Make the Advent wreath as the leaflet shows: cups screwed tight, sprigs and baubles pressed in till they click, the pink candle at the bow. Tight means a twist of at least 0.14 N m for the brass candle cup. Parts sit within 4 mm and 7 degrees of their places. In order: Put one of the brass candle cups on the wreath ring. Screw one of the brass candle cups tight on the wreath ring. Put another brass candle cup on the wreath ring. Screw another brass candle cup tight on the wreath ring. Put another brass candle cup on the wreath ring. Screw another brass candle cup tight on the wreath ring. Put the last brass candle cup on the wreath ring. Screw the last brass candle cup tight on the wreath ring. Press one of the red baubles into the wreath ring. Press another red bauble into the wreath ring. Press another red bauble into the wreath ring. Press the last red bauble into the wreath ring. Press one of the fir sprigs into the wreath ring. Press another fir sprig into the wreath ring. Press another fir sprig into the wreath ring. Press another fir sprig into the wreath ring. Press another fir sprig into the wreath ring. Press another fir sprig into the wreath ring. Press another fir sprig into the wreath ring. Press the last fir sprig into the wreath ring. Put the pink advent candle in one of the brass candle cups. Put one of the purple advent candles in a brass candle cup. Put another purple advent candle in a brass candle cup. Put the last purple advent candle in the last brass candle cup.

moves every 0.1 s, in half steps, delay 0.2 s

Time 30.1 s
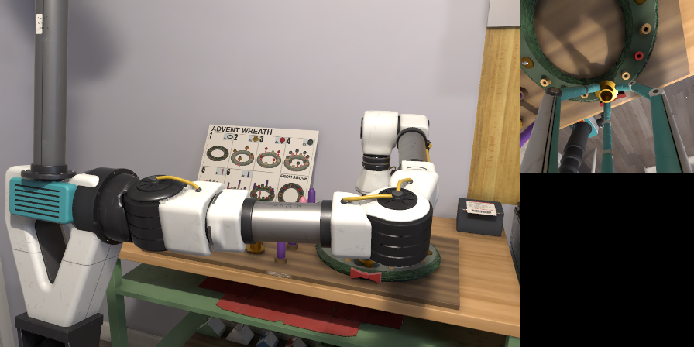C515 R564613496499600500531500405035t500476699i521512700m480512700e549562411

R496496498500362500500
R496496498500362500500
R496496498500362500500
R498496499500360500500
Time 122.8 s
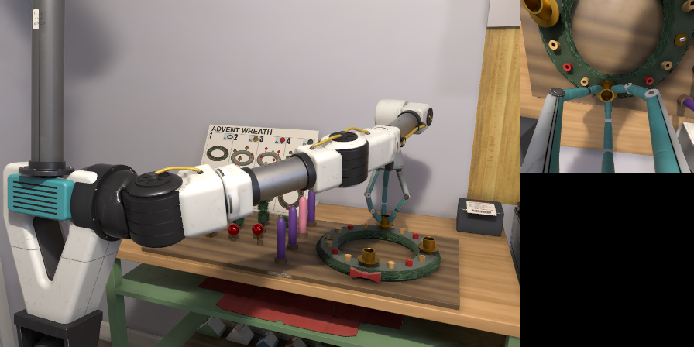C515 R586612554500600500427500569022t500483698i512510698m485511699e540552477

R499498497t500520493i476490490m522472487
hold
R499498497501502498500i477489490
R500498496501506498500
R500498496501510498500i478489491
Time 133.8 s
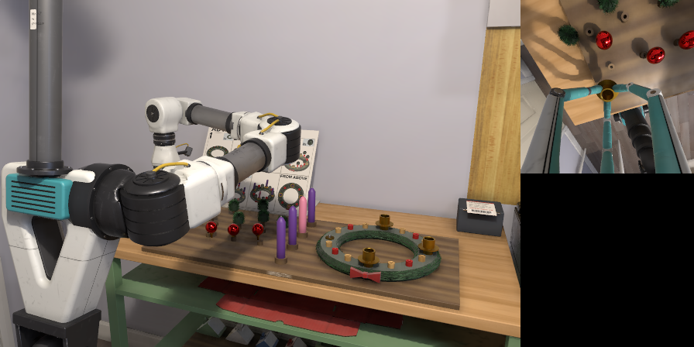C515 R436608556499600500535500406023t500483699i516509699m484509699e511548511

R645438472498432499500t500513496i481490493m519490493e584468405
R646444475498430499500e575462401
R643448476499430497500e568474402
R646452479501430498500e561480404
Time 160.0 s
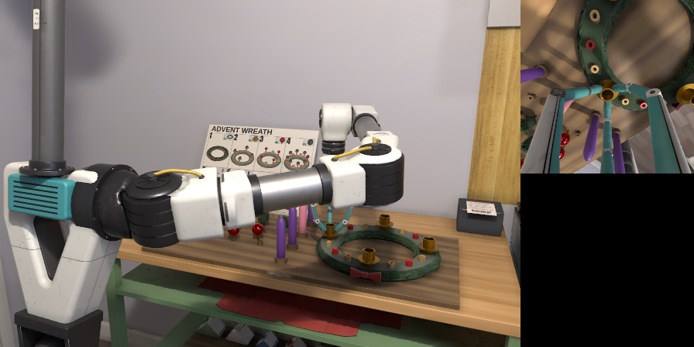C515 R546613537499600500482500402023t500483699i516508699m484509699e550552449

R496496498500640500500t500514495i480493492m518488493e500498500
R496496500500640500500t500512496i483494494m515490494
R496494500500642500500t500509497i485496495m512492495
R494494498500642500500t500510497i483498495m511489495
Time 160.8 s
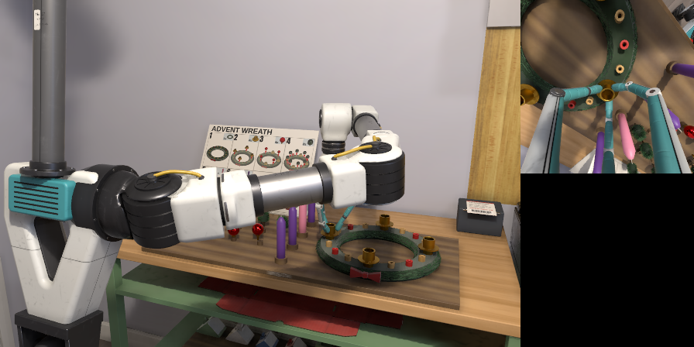C515 R545613537500600501404500528023t500482699i516507699m487513699e550551449

Ri482495494
Ri485493495m514484494
Rt500516495i483490493m520482491
R498496506501506498500t500522492i477486489m527479487
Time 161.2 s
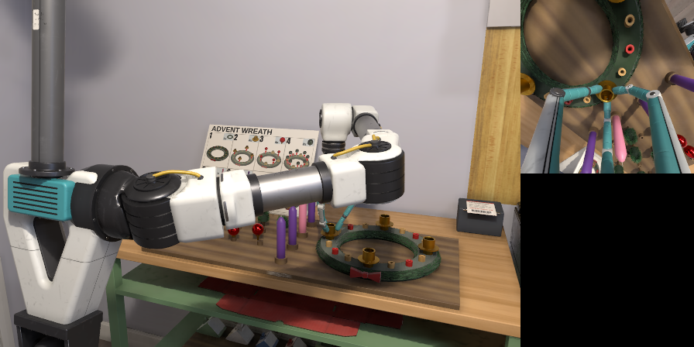C515 R546613537499600501400499503022t500483699i512511698m483510699e550551449

R498496506501514498500i476486489m527478486
R498496506501518498500t500522492i476486489
R498496504502520501500
R498496504502522501500
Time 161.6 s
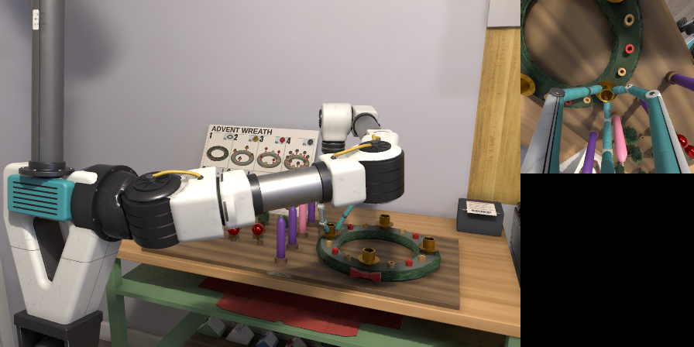C515 R545613537500600501400500506022t500483698i512510698m484510699e550551449

R498496504500524500500
R498496504501524498500m524476487
R499496502501522498500
R499496502501518498500i473489489m522474488
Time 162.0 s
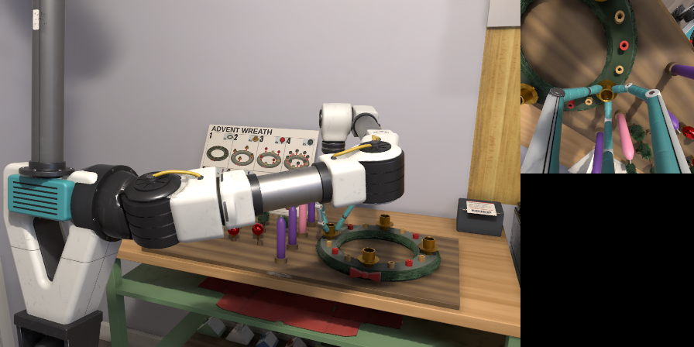C515 R545613537499600501402499519021t500483699i513508698m486511699e550551449

R499498502500512500500
R499498502500510500500i472491489m520472487
R498498499500500500500
Ri471493489
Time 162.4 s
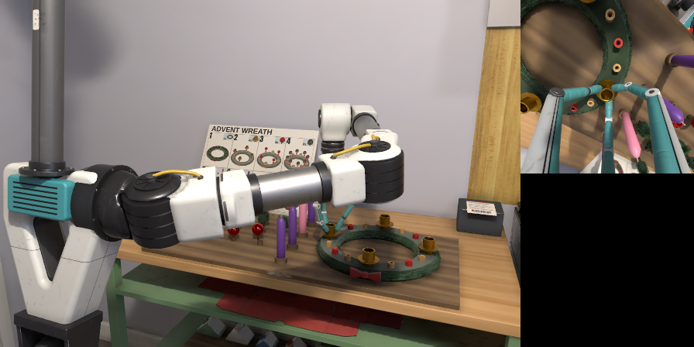C515 R545613537500600501405500530021t500482699i515506699m487512699e550551449

Rm519471488
hold
hold
Rt500520493i477492491m517475489
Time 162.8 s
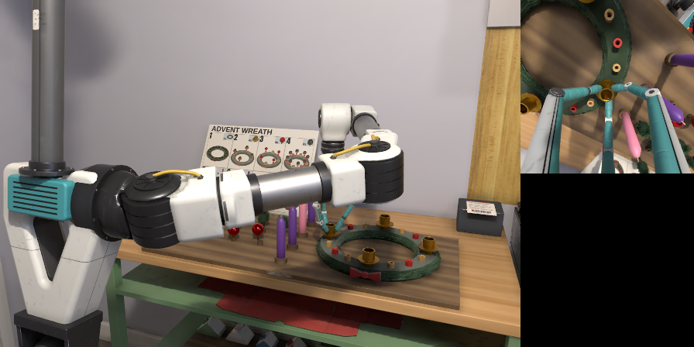C515 R545613537500600501405500530021t500482699i515507699m487511699e550551449

Rt500508498i490498497m507490497
Rt500499500i500501500m499500500
Rt500499500i501501500m499500500
Rt500498500i501501500m498500500
Rt500498500i501501500m498500500
Rt500496500i503502500m495501500
Rt500491500i509506500m491503500
Rt500493500i507506500m492502500
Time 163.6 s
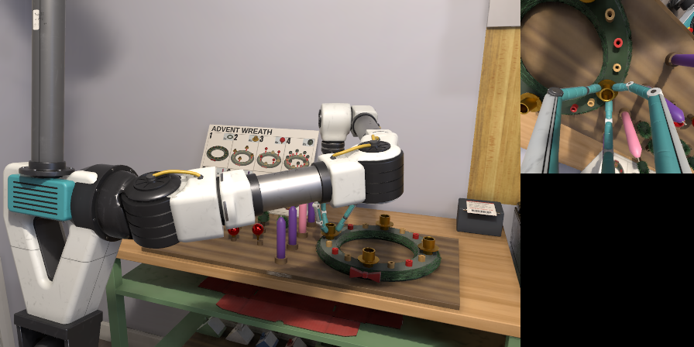C515 R545613538500600501405500530028t500478699i518508699m484513699e550551449

Rm495501500
Rm498500500
R496496498m499500500
R496494498
R496478498
R496458500
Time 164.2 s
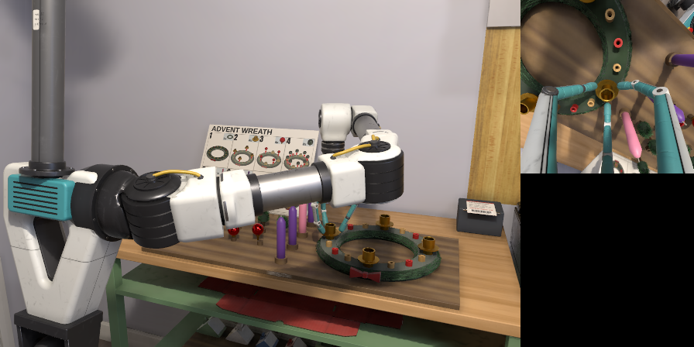C515 R545613538500600501405500530046t500471699i525514699m475515699e550551449

R488428504500490500500
R475404507500480500500
R445396512500466500500
R411402518501458498500
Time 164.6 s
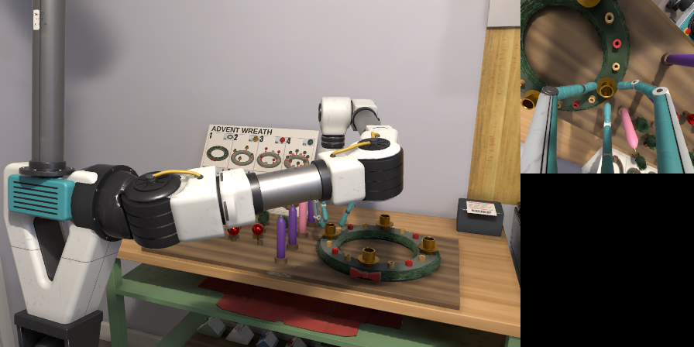C515 R545607538500600501404500529046t500471699i525514699m475515699e549549450

R381428521501454498500e481462546
R367452526500452500500
R358482526500452500500
R356504530500456500500
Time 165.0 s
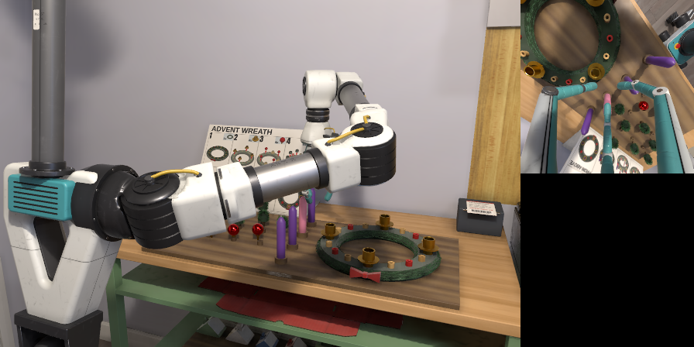C515 R533591541500600501400500507046t500471699i525514699m475515699e547543456

R366536528500464500500
R383560524499476502500
R412580514499486502500
R443588507e498530521
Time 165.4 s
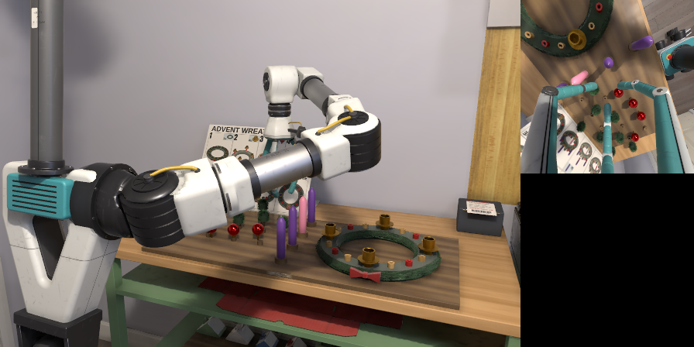C515 R509591546501600501402501480046t500471699i525514699m475515699e543540467

R471580503
R487562501
R494536500
R496516498
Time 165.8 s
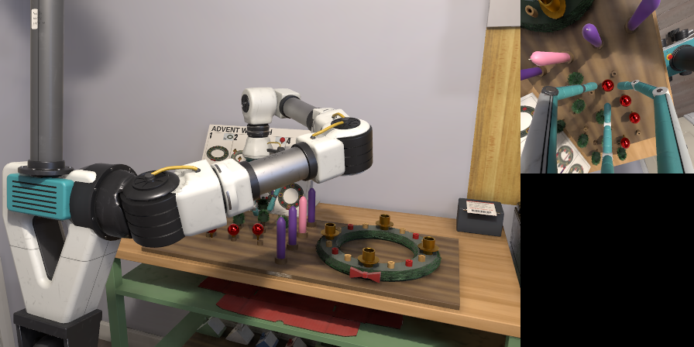C515 R498606549500600500403500474046t500471699i525514699m475515699e541545472

R498504499
R498500499
hold
hold
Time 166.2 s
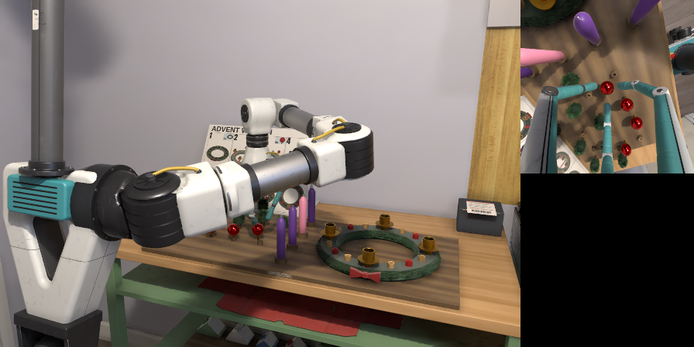C515 R497610549500600501403500475046t500471699i525514699m475515699e542547472

R496512498
R496532500
R496540500
R497532503
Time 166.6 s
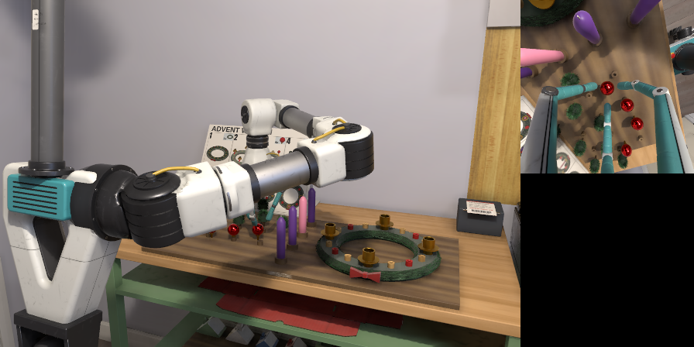C515 R497612549500600501403500475046t500471699i525514699m475515699e542547472

R496518500
hold
hold
hold
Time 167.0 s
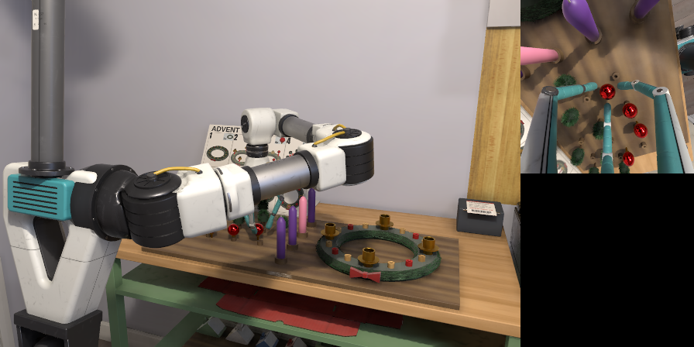C515 R497617549500600501403500475046t500471699i525514699m475515699e542550473

Ri499500500m501499500
Rt500506500i495497500m505496500
Rm504497500
Ri494497499m506497499
Rt500500501i500500501m500500501
